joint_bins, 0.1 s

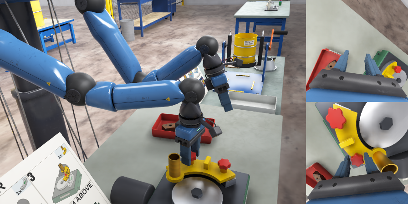R joints -34 51 44 0 -96 -151, 594 134 119, -1 0 -100, 8 -100 0, 43. L joints 19 23 105 0 -108 -157, 577 382 188, 32 10 -94, 64 -76 13, 50. Torso joints 736. Base. Camera 981 -409 657, -62 64 -46, 74 67 -7

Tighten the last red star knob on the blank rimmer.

128 128 128 128 128 128 67 128 128 128 128 128 128 135 128 128 128 128
